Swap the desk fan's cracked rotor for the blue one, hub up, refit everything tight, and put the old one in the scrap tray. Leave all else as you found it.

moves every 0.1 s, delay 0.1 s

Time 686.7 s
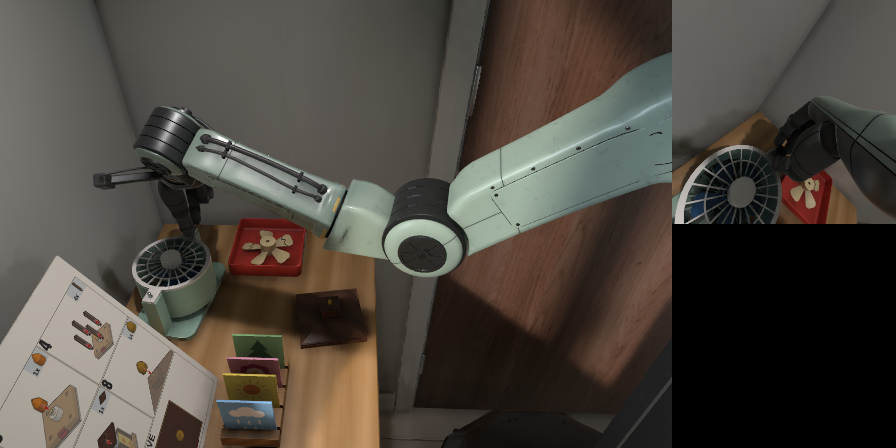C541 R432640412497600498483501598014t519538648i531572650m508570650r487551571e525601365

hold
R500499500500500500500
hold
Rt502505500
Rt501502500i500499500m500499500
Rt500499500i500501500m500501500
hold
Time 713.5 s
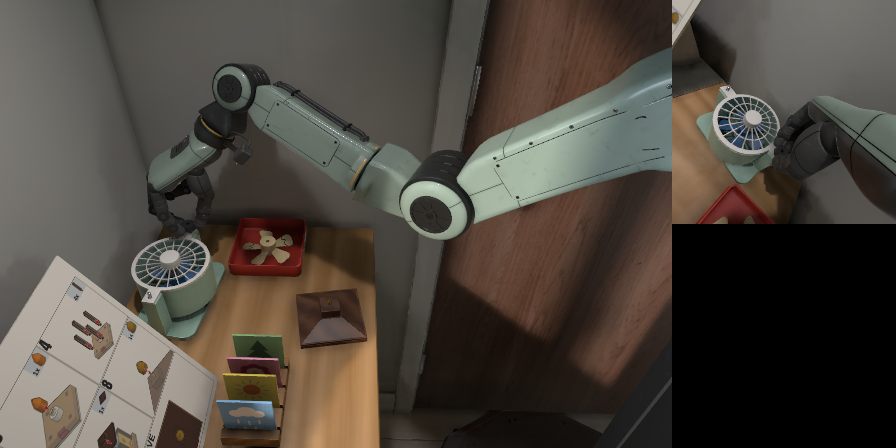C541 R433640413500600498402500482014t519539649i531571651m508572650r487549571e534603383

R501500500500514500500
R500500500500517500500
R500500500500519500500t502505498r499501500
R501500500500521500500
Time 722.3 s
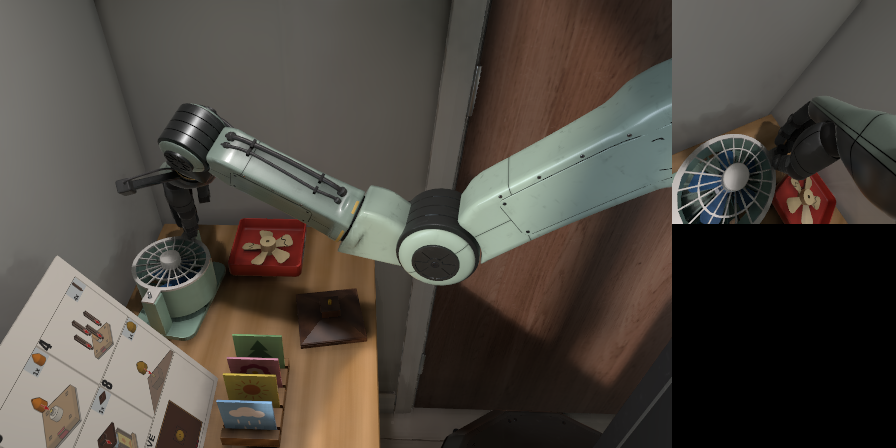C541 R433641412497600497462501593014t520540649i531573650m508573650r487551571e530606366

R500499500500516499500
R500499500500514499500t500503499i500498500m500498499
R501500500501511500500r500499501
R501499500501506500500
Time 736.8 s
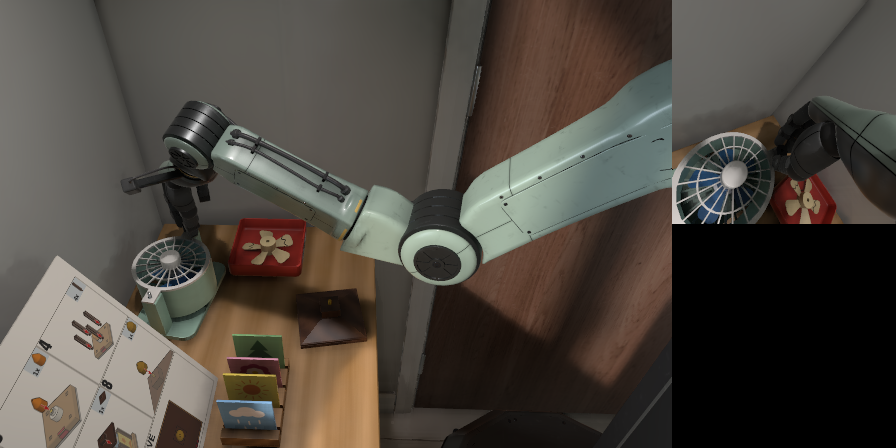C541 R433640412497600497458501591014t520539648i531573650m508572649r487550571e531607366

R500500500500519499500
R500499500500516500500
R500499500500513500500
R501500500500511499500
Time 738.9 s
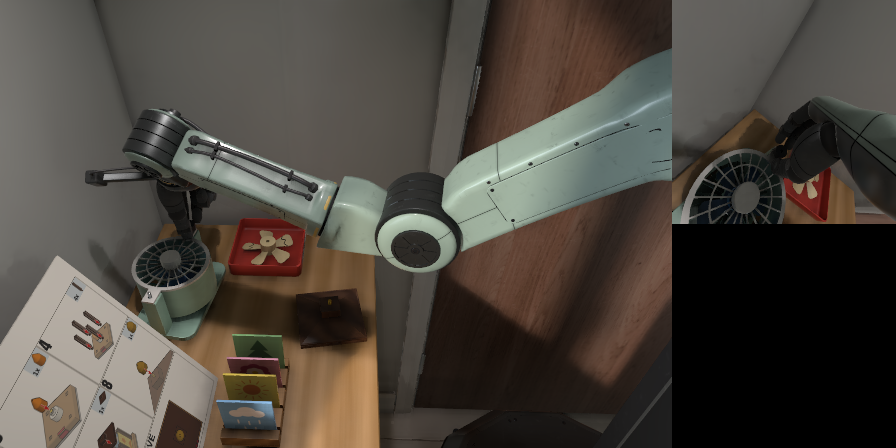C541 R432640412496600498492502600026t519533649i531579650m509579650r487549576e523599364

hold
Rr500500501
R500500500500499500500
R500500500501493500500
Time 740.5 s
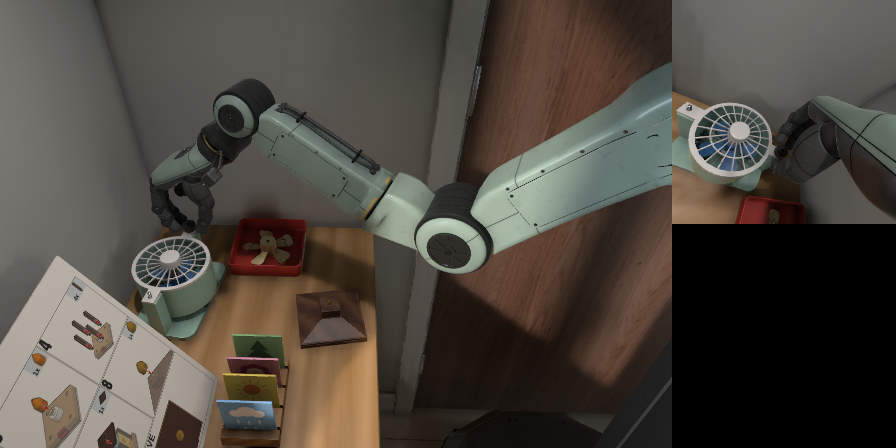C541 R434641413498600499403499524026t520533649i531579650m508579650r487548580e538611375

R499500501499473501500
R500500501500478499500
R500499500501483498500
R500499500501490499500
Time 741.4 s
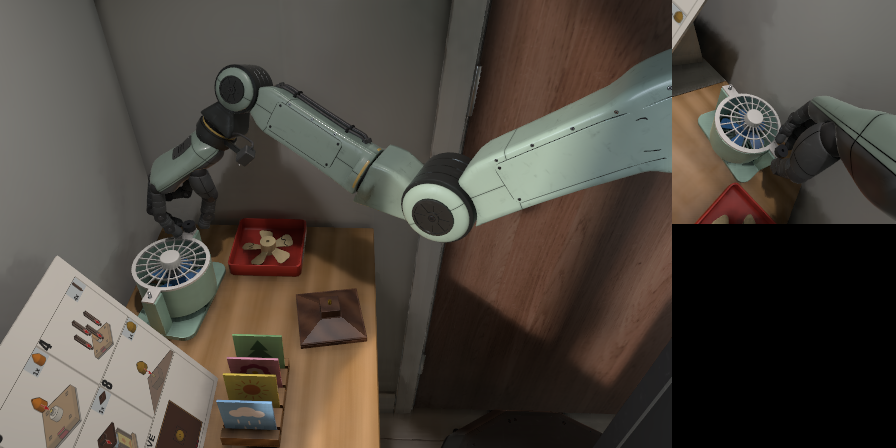C541 R434641413500600499402500480025t520534649i531578650m508578650r487548580e535604383

Rt500505500i500495500m500496500
R500500500t500505500i500495500m500496500
Rt500505500i500494500m501500500
Rt500503499i499499499m500499499
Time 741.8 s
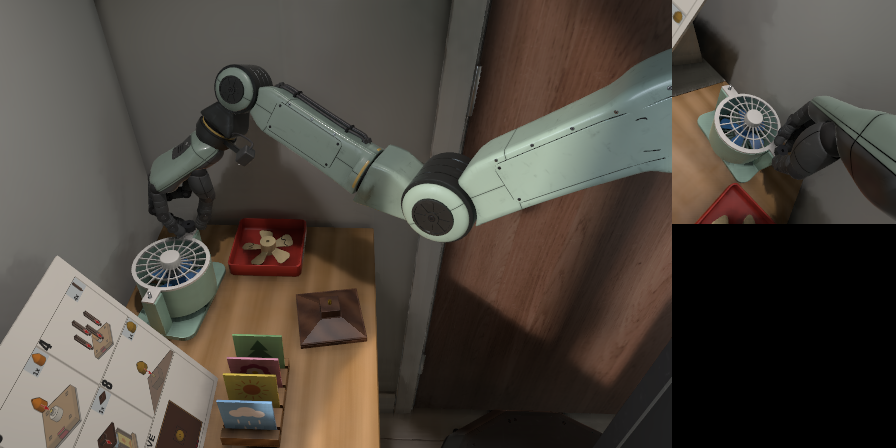C541 R434641413500600499402500480015t520539649i531573650m508574650r487548580e535604383

Rt500505498i499498499m500498499r500500497
Rt500503498i499499499r500500496
hold
Rm500499499r500500497
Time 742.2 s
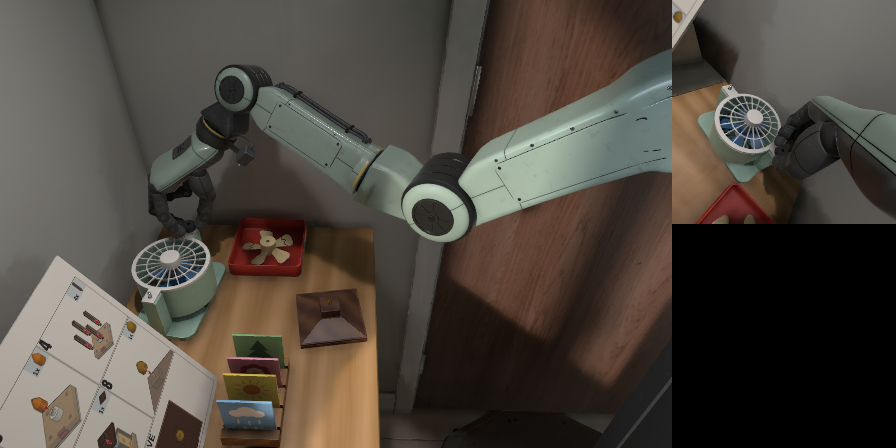C541 R434641413500600499402500480015t520540648i531573650m508575650r487548576e535604383

Rr500501497
hold
hold
R500500500500502500500
R500500500500506500500
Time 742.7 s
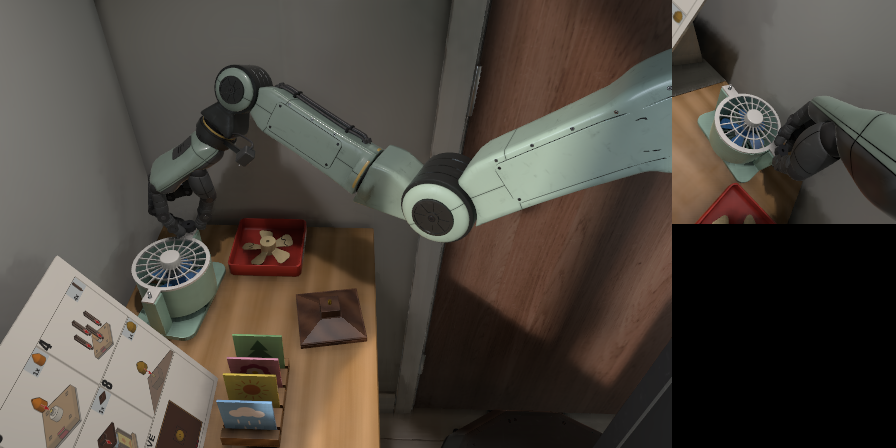C541 R434641413500600499402500481015t520539648i531573650m508575649r487549573e535604383

R500500500500511500500
R500500500500514499500
R500500500500516500500
R500500500500519500500
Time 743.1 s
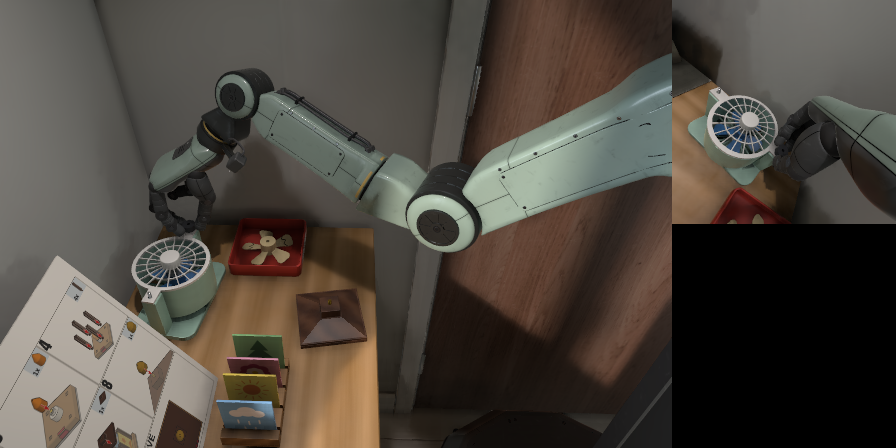C541 R434641413500600499400500498015t519540648i531573650m508575649r487549573e536606380

R500500500500521500500
R500500500500522500500t502503500m500498500
R500500500500523500500t502504499i500498499r500500499
R500500500500524500500
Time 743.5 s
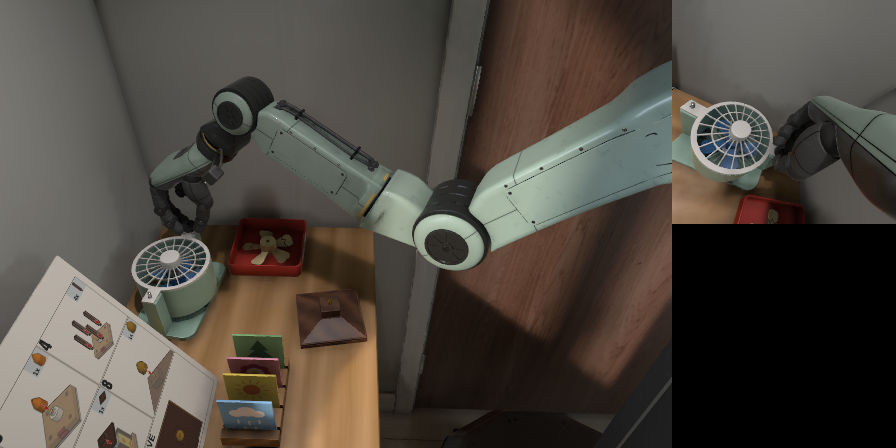C541 R434641412499600498405500531015t519540648i531573650m508575649r487549573e538610375

R500500500500525500500t501504499r500501499
R500500500500526500500r500501499
R500500500501525500500
R500500500500525500500
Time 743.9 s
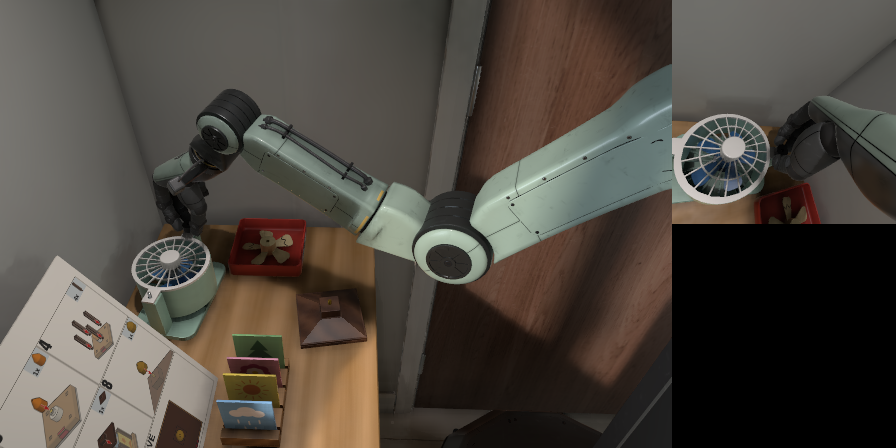C541 R433641412498600498424500565014t520540648i531573650m508574649r487550572e537611370

R500500500500525500500
R500499500500524499500
R500500500500523499500
R500500500500521500500
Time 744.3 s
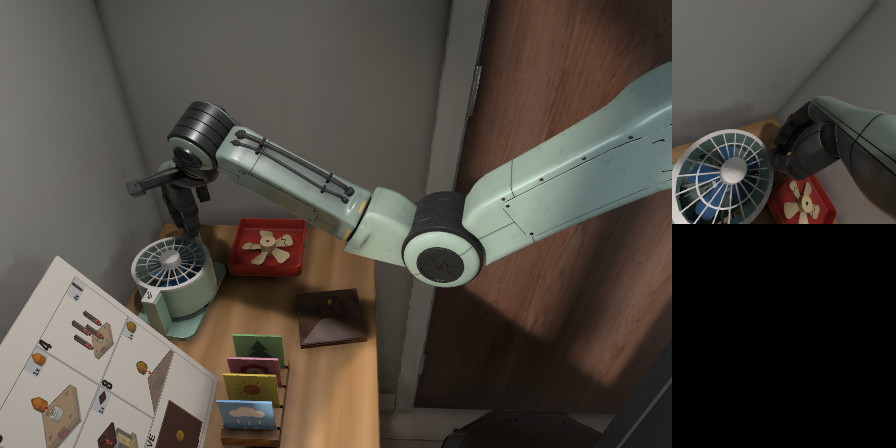C541 R433641412497600498453501588014t520540648i531573650m508574649r487550572e532608366

R500500500500520500500
R500500500500518500500
R500500500500515500500
R500499500500513500500t501503500
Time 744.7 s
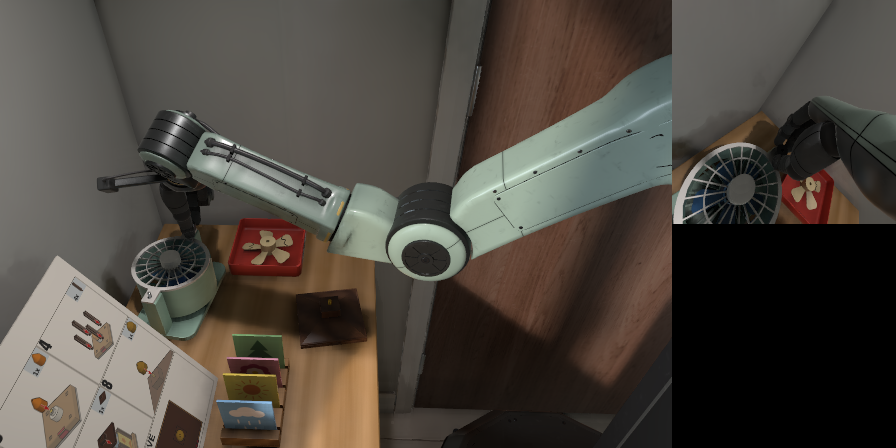C541 R432641412496600499481501598014t520540648i531573650m508574649r487550572e527603364

R501499500500509500500
Rr500499501
R500500500
hold
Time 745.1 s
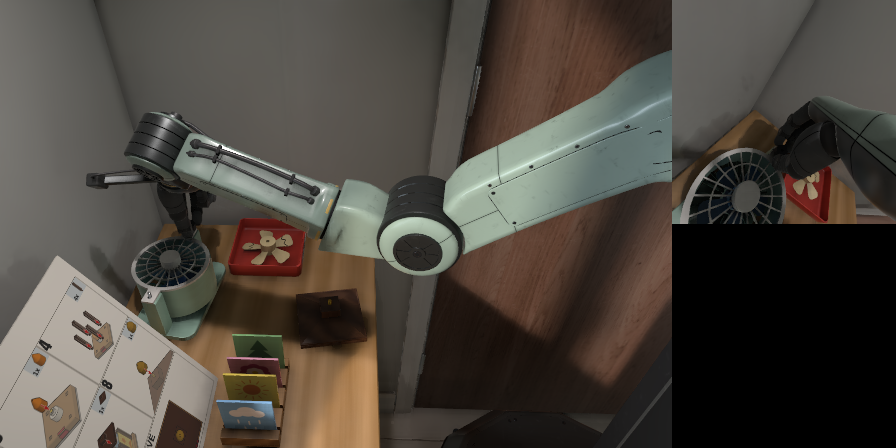C541 R432641412496600499492501600014t520539649i531573650m508574649r487550572e524600364

hold
Rt500502499i500499500m500501500
Rt500501500i500499500m499500500
Rt500499500i500501500m500501500
Rt500499500
Rt500499500i500502500m501502500
Rt500498500m500502500
Rt500495500i500505500m500505500
Rt500493500m500504500r500499503
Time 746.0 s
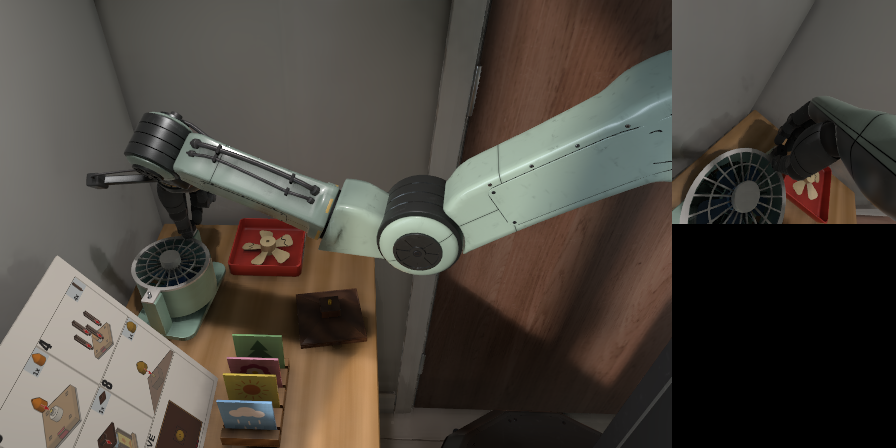C541 R432641412496600499491501600018t520538649i532575650m508576649r487549573e524600364

Rt500494500i499503500m500502500r500499505
Rr500499505
Rr500500504
hold
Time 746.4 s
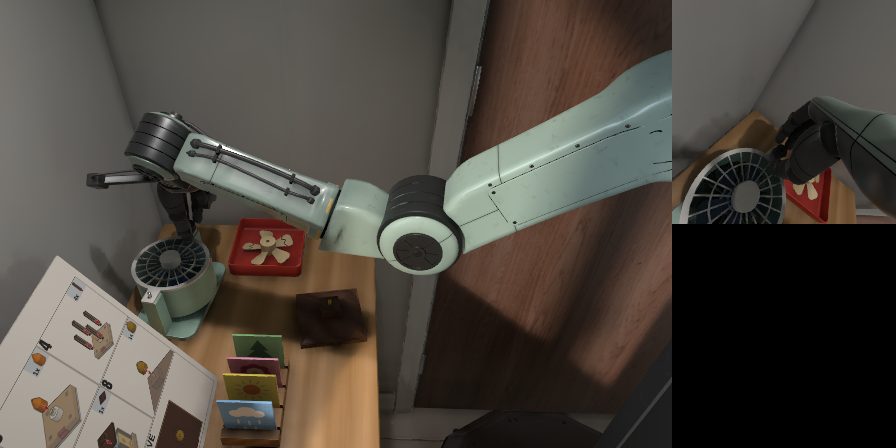C541 R432641412496600499491501600029t520531649i531579650m508579649r487548577e524600364

Rt500501500
Rt500502500
hold
R500500500500497500500
R501499500501491500500t500501500
R501499500501484500500
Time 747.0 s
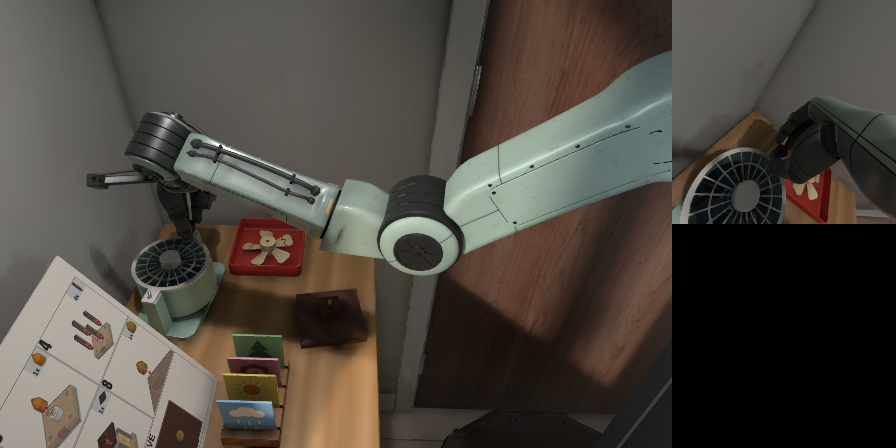C541 R432641412496600499490501599027t520533649i531579650m508579649r487548579e524601364

R500500500500478500500
R500500500500474500500
R500500501501471500500
R500500501501468501500
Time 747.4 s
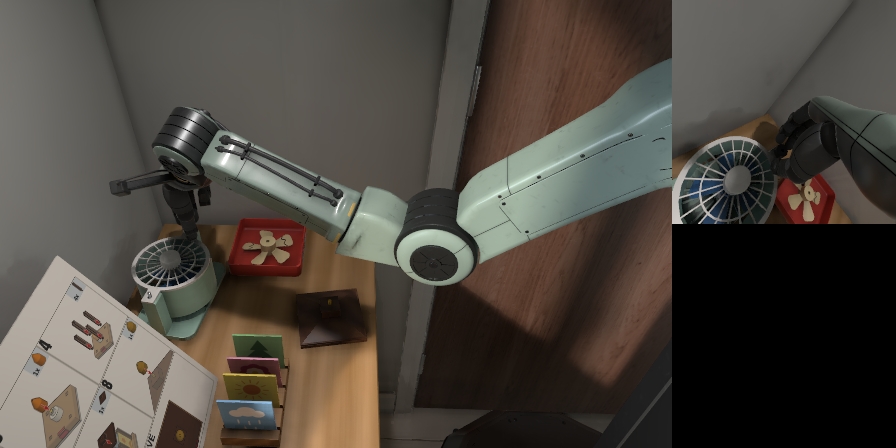C541 R433641412497600499459500591026t520533649i531579650m508579649r487548579e530607365

R501500501500467501500
R501500500500466501500
R500500500500465501500
R500500500500466500500
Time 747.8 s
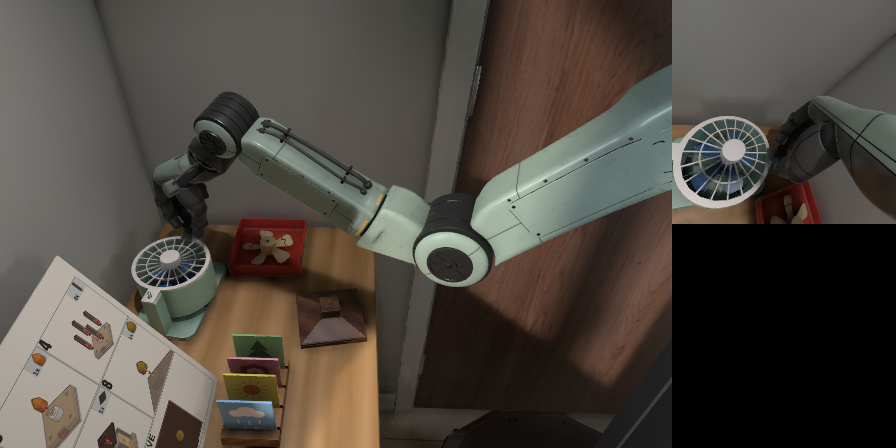C541 R433640412497600499420499560026t520534649i531579650m508579649r487548579e537611370

R500499501500467500500
R500500501500469501500
R500500501500472501500
R500499500500476500500
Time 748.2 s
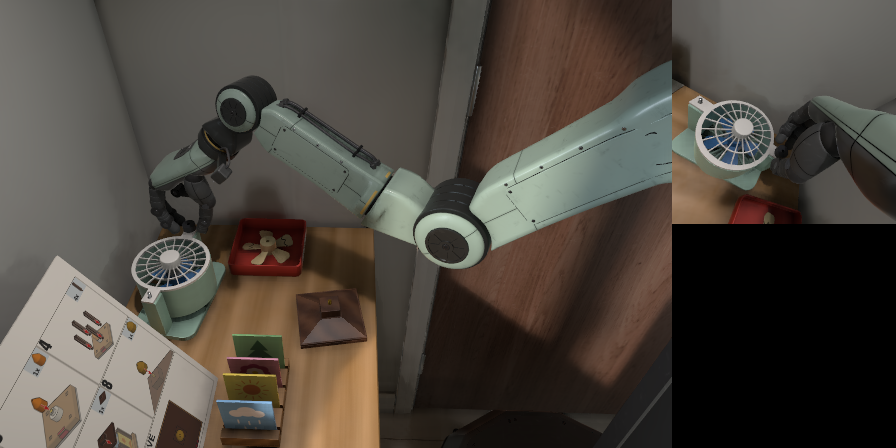C541 R434641412498600499401498513026t520534649i531579650m508579649r487548579e538610377

R500499500500480498500
R499499500499486497500
R499500500499493499500
R500500500
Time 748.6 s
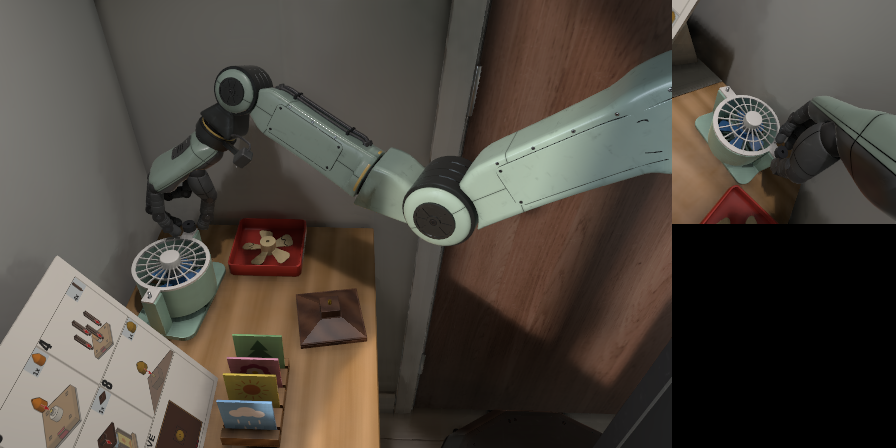C541 R434640413500600499402500482026t520534649i531579650m508579649r487548579e534604383

hold
hold
R500500501t500503500i500497500m500498501
R501500502t500505500i500495500m500496501
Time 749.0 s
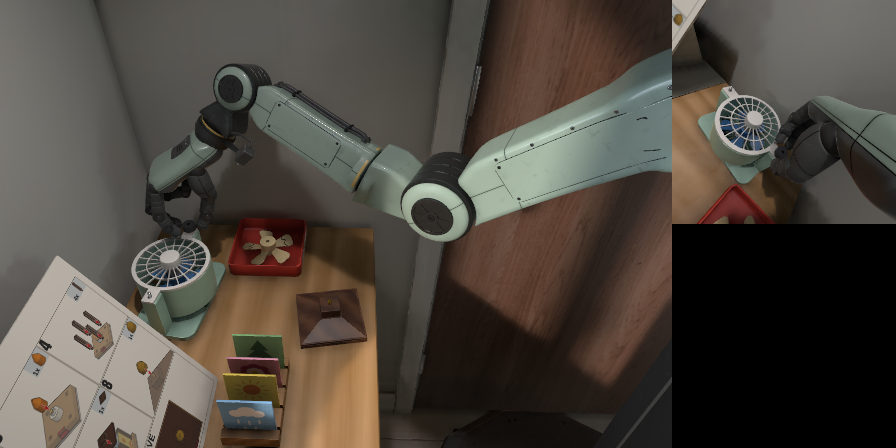C541 R434640413500600499402500480026t520534649i531579650m508579649r487548579e534604383

R501500501i500495500m500495500
Rt499505500i500495500m500494500
R500500500500500499500t499504500i500495500m500494500
Rt500502500i500499500m500500499
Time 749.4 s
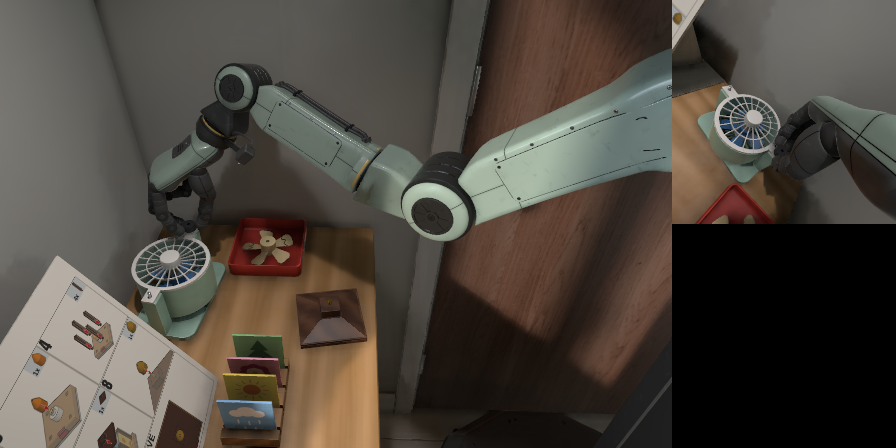C541 R434640413500600499402500480017t520538649i531574650m508575650r487548579e534604383

Rt500503499i500498499m500498498
Rt501507498i499497499m500497498r500500497
R500500500500501500500t500504498i499498499r500500496
R500500500500504500500t500503499
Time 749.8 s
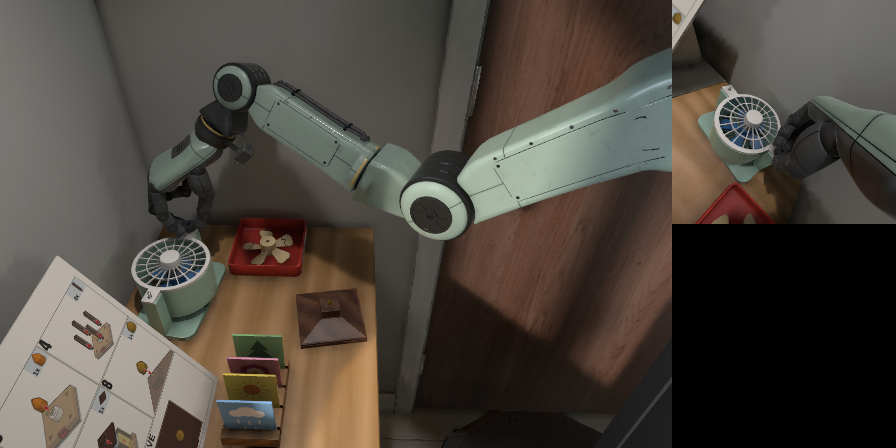C541 R434640413501600499402501480015t520540649i531573650m508574650r487549579e534603383

R500500500500507500500r500500497
R500500500500510500500m500497499r500501497
R501500500500513500500
R501500500501515500500
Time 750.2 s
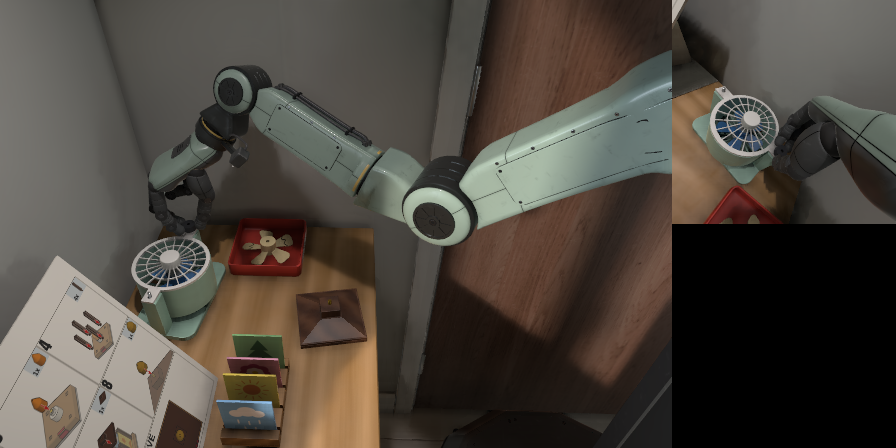C541 R434640413501600498400501490015t519539649i530573650m508574650r487549574e535605382

R500500500501516500500
R500500499500517500500t501505499i500497499r500501499
R501500500500518500500r500501498
R501500500500519500500
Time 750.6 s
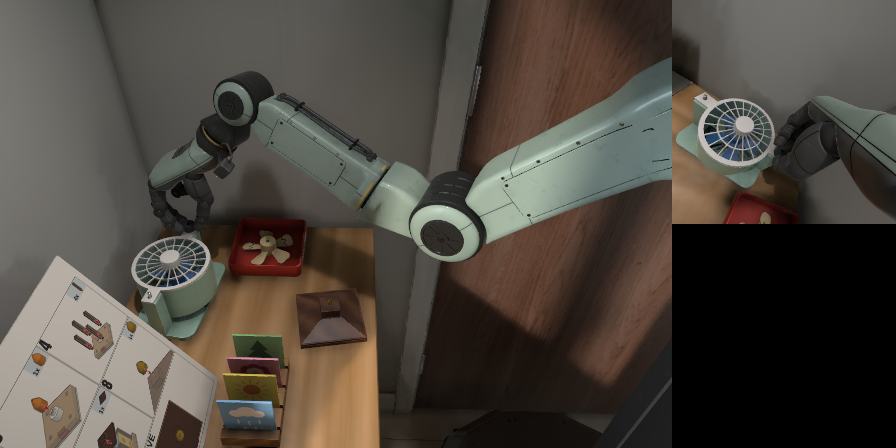C541 R434640413500600498401501515015t519540649i530573650m508574650r487550573e537609377

R500500499500520500500r500500498
R500500500501520500500m499496499
R500500500501521500500
R500500500500521500500
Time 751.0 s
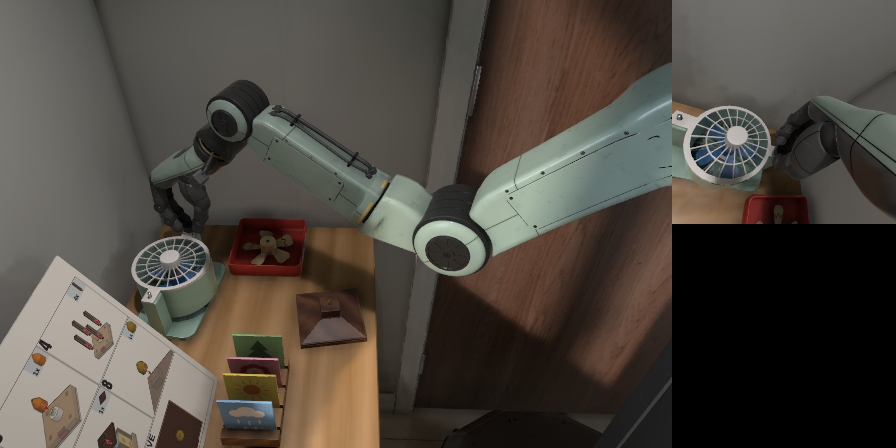C541 R434640412499600498410500544014t520540649i531573650m508573650r487550570e537611373

R500500500500521500500
R500500500500522499500
R500500500500521499500
R500500500500521500500
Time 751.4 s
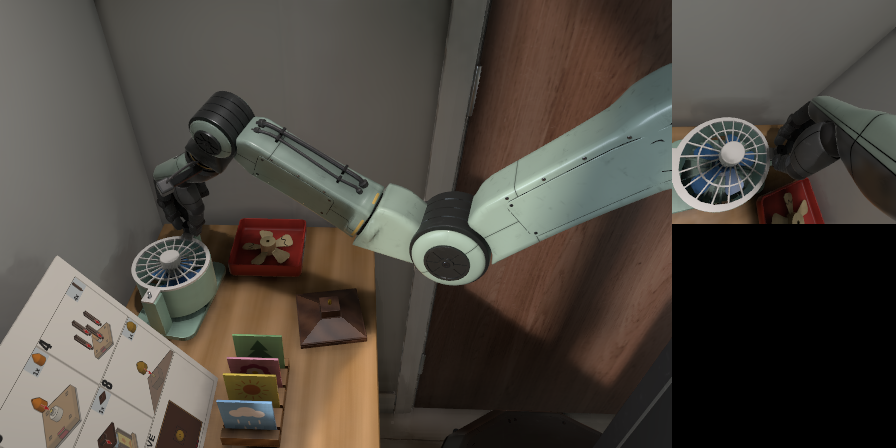C541 R433640412499600498430501571013t520540649i531573650m508572650r487550570e535610369

R500500499501520500500t501505498m501499499
R500500500501519500500
R500500500500518500500
R500499500500518500500t500504499
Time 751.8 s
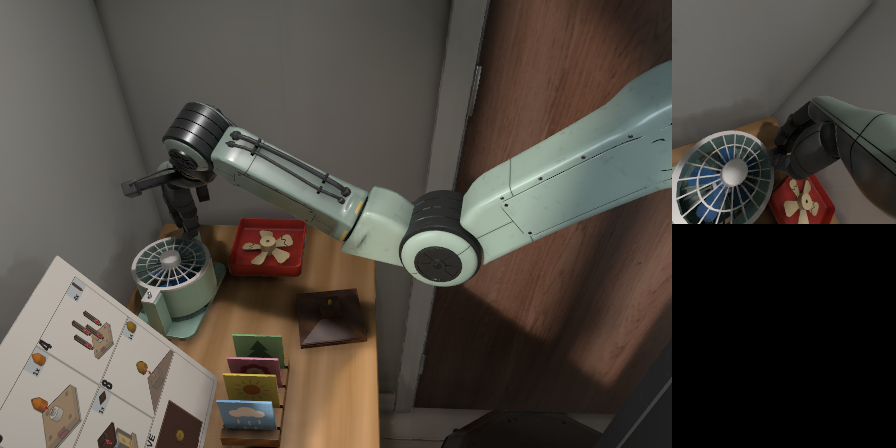C541 R433640412498600499455500589014t520540648i531573650m508573649r487550570e531607366

R500499500500516500500t500505499
R500499500500514500500t500503500i499498500m500499500
R500499500500513499500r500500501
R500499500500511499500t501504499
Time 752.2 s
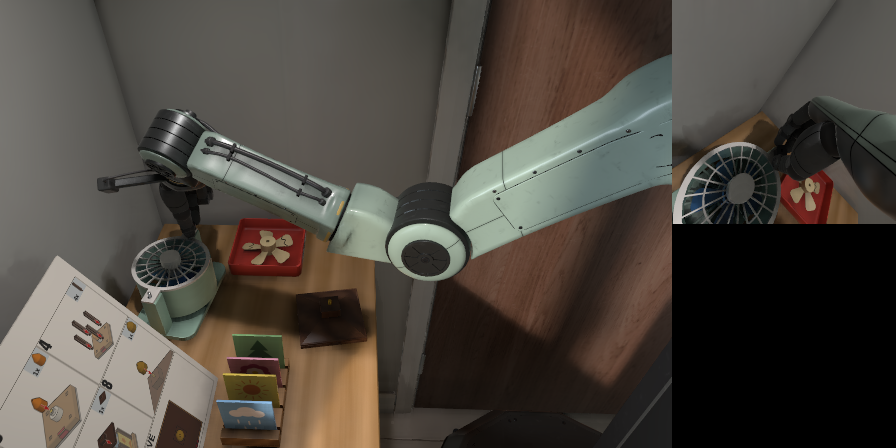C541 R432640412497600499479501598014t520539648i531573650m509573650r487550570e526603364

R501500500500509500500r500500502
R501500500500505500500
hold
hold
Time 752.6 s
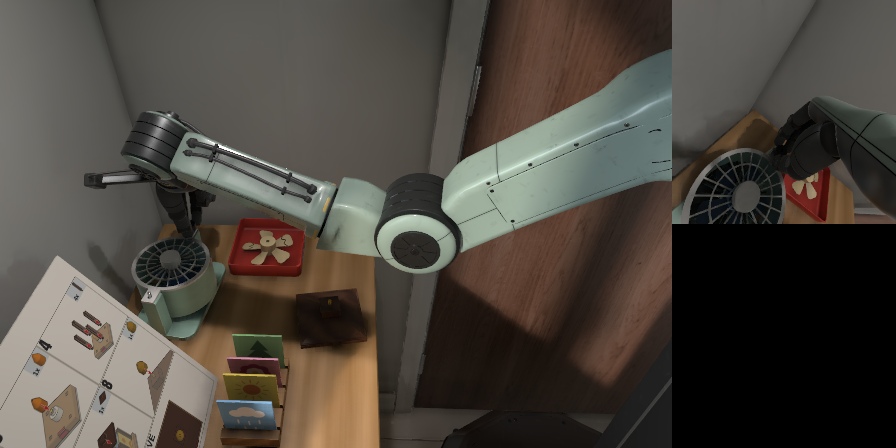C541 R432640412497600499492501600014t520539648i531573650m509573650r487550572e523599364

Rt500502500i500499500m500499500
Rt499500500i500499500m500500501
Rt500499500i500501500m500501500
hold
Rt500499500i500501500m500502500
Rt500499500i500502500m500502500
Rt500495500i500506500m500505500
Rr500499504
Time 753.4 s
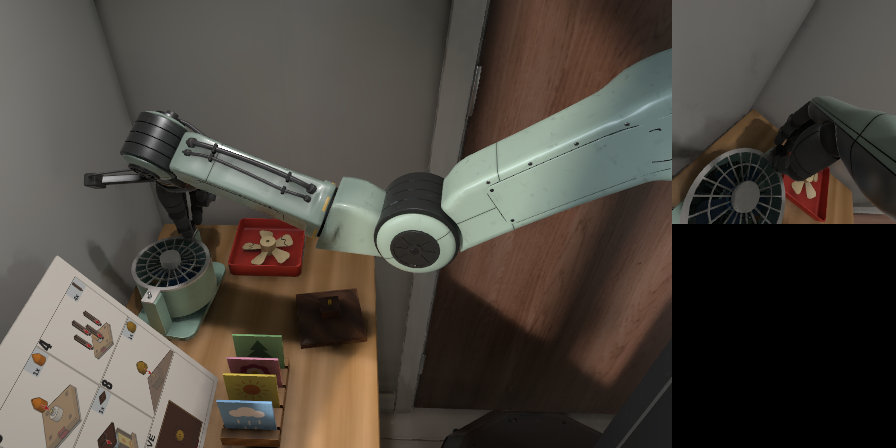C541 R433640412498600499492501600018t520538649i531575650m509575650r487550572e523599364

Ri500503500r500498505
Rr500499506
hold
hold
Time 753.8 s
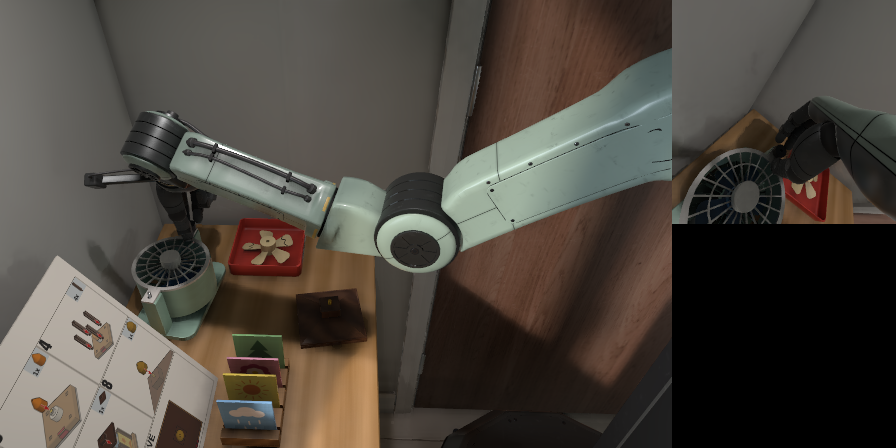C541 R433640412498600499492501600027t520533649i531580650m509579650r487549577e523599364

R500499500500493500500r500500501
R500499500500485500500
R500500500500480500500
R500500500501476501500
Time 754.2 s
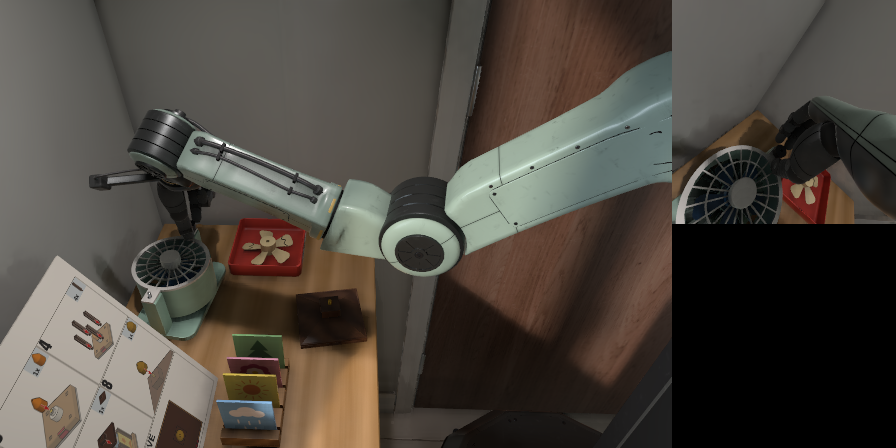C541 R433640412498600499481501598027t520533649i531580650m509579650r487549579e525602364

R501501500500472501500
R501501501500469500500
R500500501500467500500
R499500500500466501500
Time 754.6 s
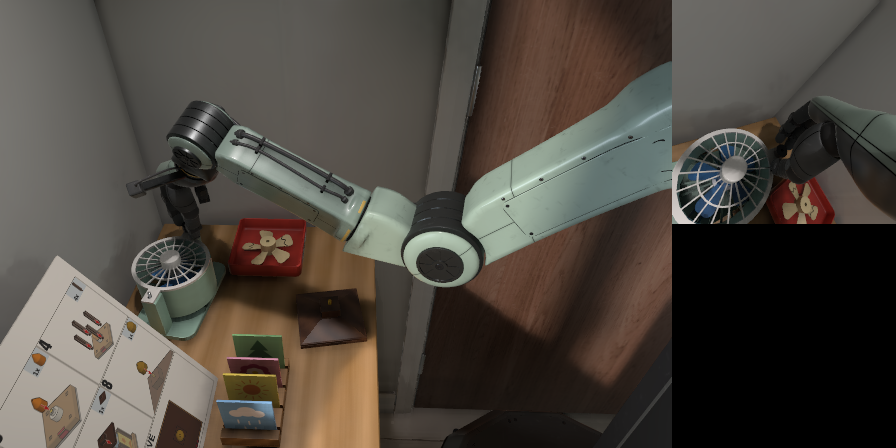C541 R433640412499600499442500582027t520533649i531580650m509579650r487549579e533609367

R500501501500465501500
R500500501500465500500
R500500501499466500500
R499500501499468501500
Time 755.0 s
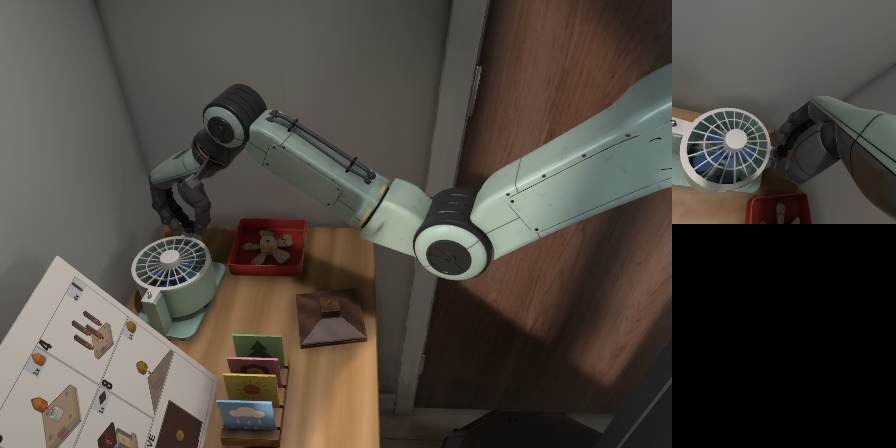C541 R433641412500600499409500541027t520533649i531580650m509579650r487549579e537611373

R499500501499471501500
R500500500499474500500
R500499500499478499500
R500499500499483499500
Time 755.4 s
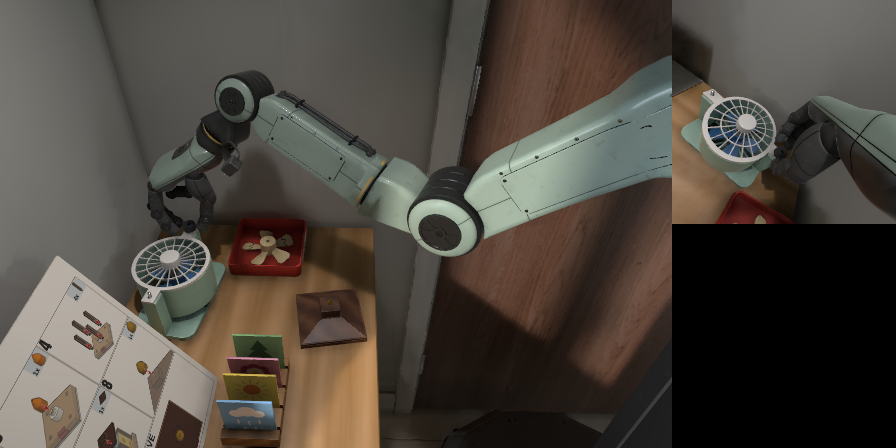C541 R433641413500600499400500497027t520533649i531580650m509579650r487549579e536607380

R500499501500491500500
R500500500500497500500
hold
hold
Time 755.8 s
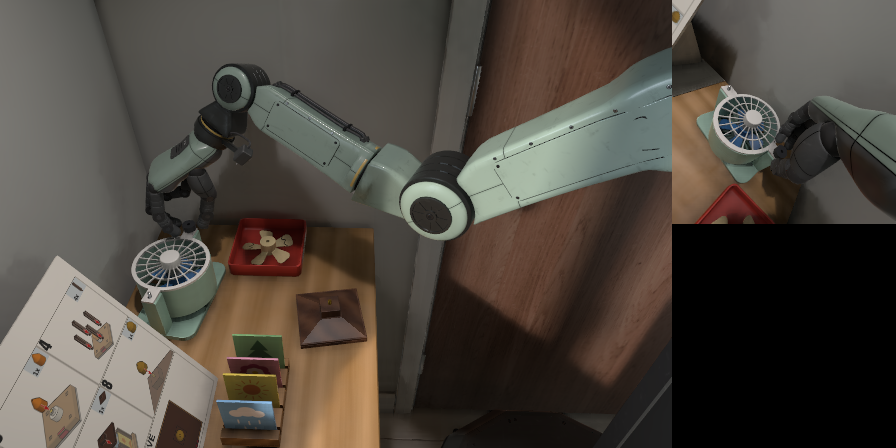C541 R433640413501600499402500480027t520533649i531580650m509579650r487549579e534603383

Rt500502500i500497500m500498500
Rt500505500i500493500m500494500
R500500501
Rt500504500i500493500m500494500
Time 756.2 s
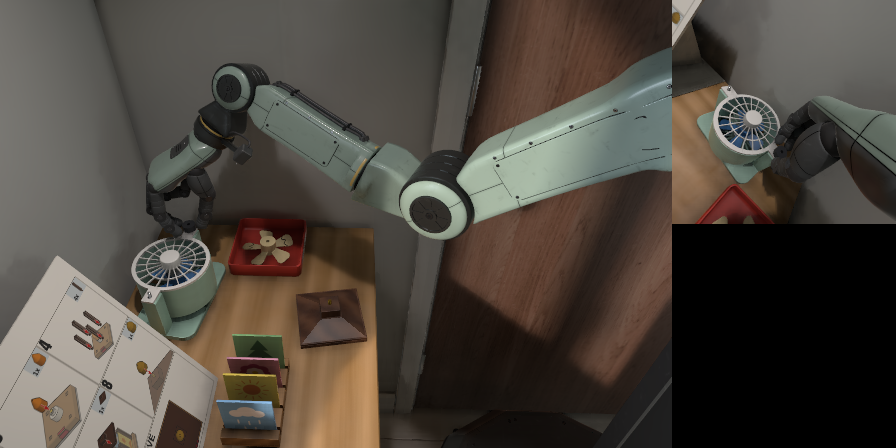C541 R433640413501600499402500480020t520536649i531575651m509575650r487549579e534603383

Rt499499500i500493500m500494500
Ri500495500m500497500
Rt500505499i499498499m499498499
Rt501509498i499498498m499498498r500500496
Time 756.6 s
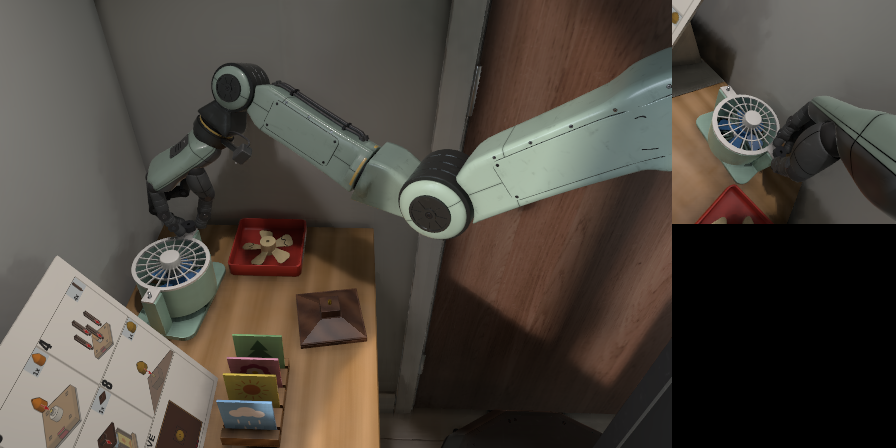C541 R433640413501600499402500480016t520535649i532570651m509571651r487549579e534603383

hold
Rt500508498i499495498m500497498
Rm500497499r500500497
Rr500500497
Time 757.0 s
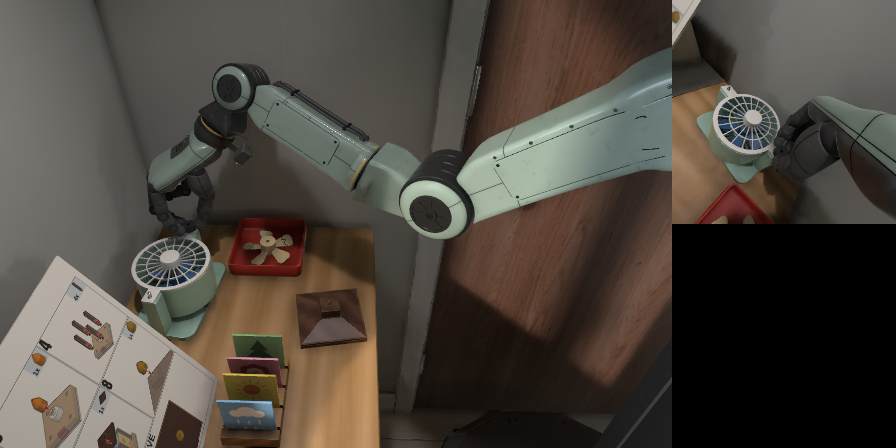C541 R433641413501600499402500480014t520538649i531571650m508571649r487549575e534603383

Rr500500497
Rr500501497
hold
hold
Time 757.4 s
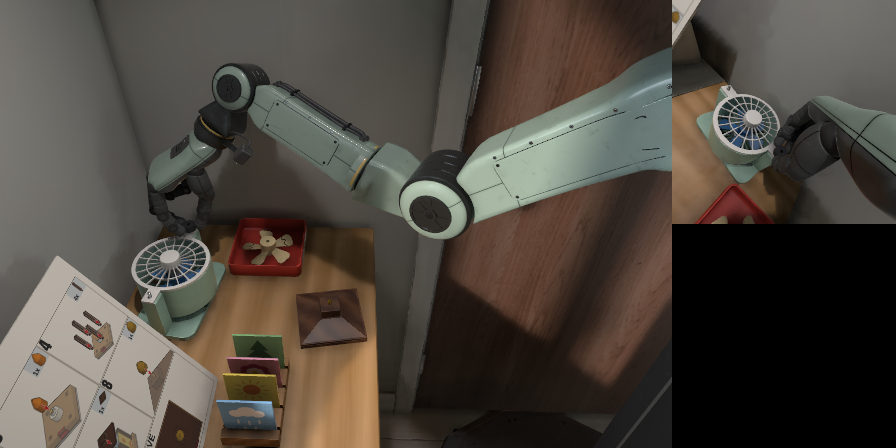C541 R433641413501600499402500480014t520538649i531571650m508571650r487550571e534603383

R500499500500504500500r499501498
R500499500500508500500
R500500500500510500500
R500500500500512500500
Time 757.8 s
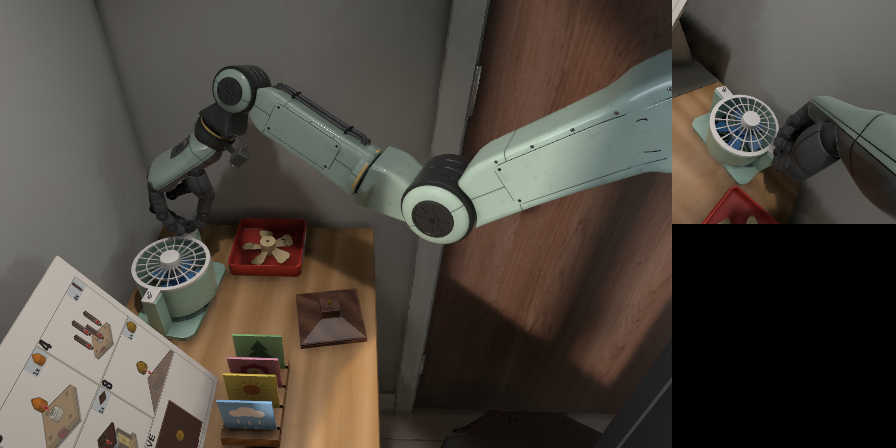C541 R433640413501600499401500488013t519538649i531571650m508571650r486551569e534604382

R501500500500514500500
R500499500500516500500
R500499500500517500500
R500500500500518500500
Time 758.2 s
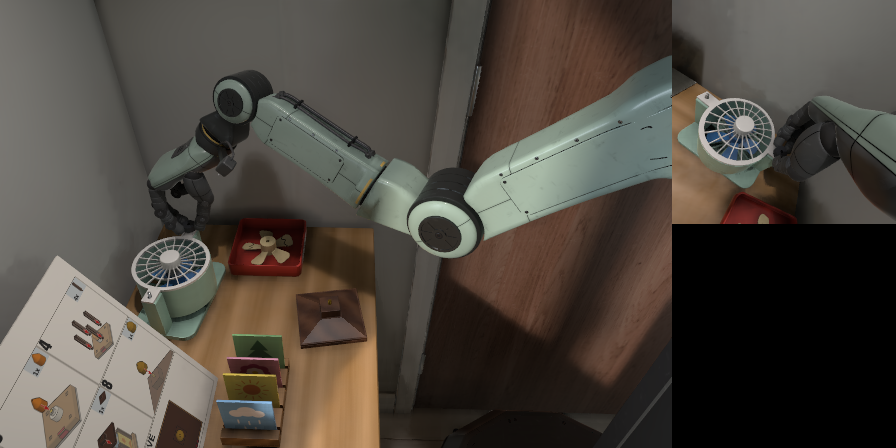C541 R433640413500600498401501511013t519538648i531571650m508571650r486551569e536607379

R500500500501519500500
R500499499501520500500
R500500500500521500500
R500500500500521500500
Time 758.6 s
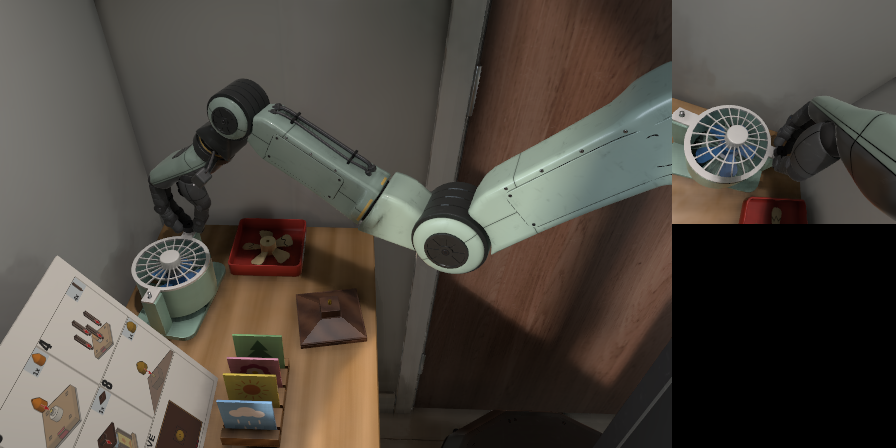C541 R433641413500600498409500540013t518538648i531571650m508571650r486551569e537610374

R500499500500521500500t503507499
R500499499500521499500
R500500499500521499500
R500500499501521500500
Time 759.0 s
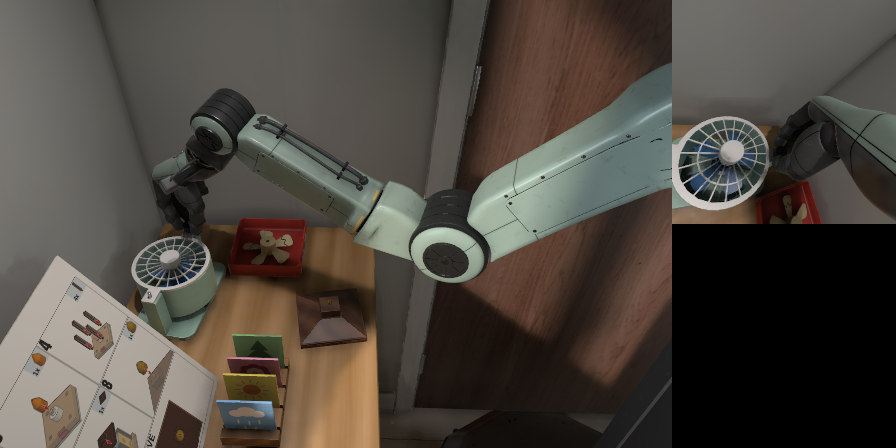C541 R433640412499600497427501568013t519538649i531571650m508571650r486551569e536610370

R500500499501521500500
R500500499500520500500
R500500500500519500500
R500500499500519500500
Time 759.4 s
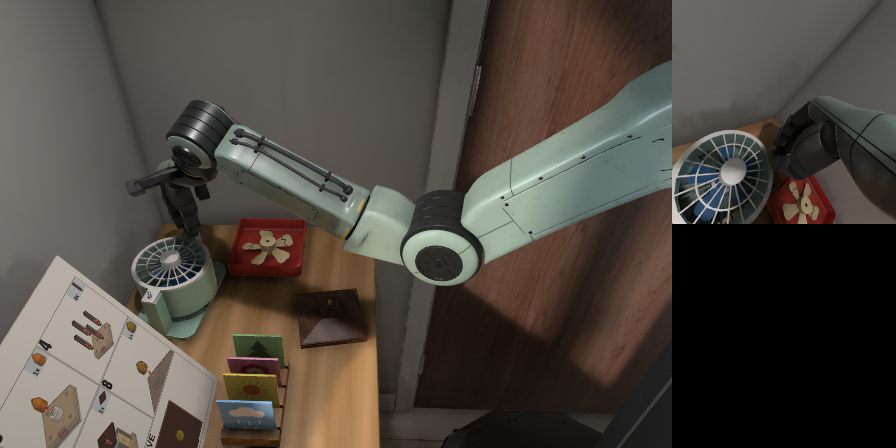C541 R433641412498600498452501588013t519538649i531571650m508571650r486551569e532608367

R500500499500518500500
R499500500500516499500
R499500500500514499500
R500499499500513500500
